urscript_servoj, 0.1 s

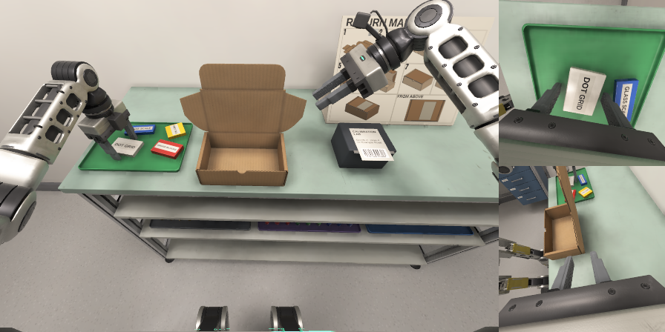R joints 61 39 -41 75 100 -90 -60, 533 -169 172, 2 71 -71, 100 -3 0, 32. L joints 47 34 -25 66 43 -104 -97, 530 368 18, 0 0 -100, 98 -22 0, 75. Torso joints 427. Base. Head 0 52. Camera 115 0 443, 62 0 -78, 0 -100 0
servoj([1.0701, 0.6746, -0.7193, 1.3095, 1.7450, -1.5654, -1.0446]) # right
rq_move(181) # right
servoj([0.8257, 0.5964, -0.4379, 1.1553, 0.7458, -1.8091, -1.6902]) # left
rq_move(81) # left
set_torso([0.427])
set_base([0.000, 0.000, 0.0000])
set_head([-0.0017, 0.9009])

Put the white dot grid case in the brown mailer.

rq_move(174) # left
set_base([0.000, 0.000, -0.0005])
set_head([0.0002, 0.9000])
